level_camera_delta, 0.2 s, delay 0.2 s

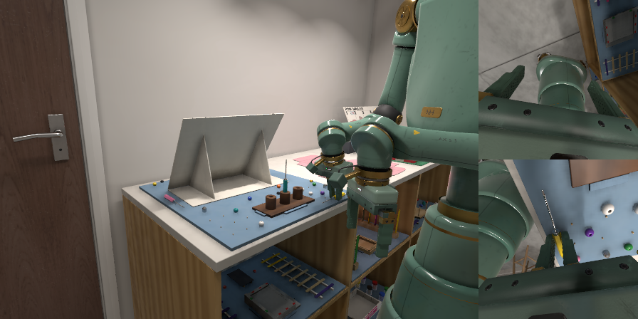R 316 318 860, 20 97 17, -64 0 77, 14. L 272 294 546, 0 100 0, -10 0 100, 110. Base. Camera 1142, 0 23 97, 100 0 0

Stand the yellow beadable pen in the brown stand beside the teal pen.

R501497500500500500495 L500500500 B500500500
